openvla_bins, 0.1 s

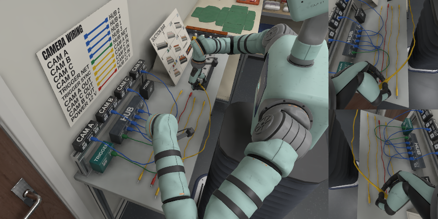R 174 -106 1046, 54 48 69, -76 62 17, 0, tips 15 31 90, 16 46 91, 6 38 53. L 24 188 761, 32 91 28, 37 16 -92, 0, tips 15 -30 89, 16 -46 91, 6 -37 53. Base. Camera 829, 0 -70 -72

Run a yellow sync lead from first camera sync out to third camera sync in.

122 129 124 125 116 121 1 128 128 128 128 128 128 128 128 128 126 122 130 133 136 138 0 128 128 128 128 128 128 128 128 128 128 128 128
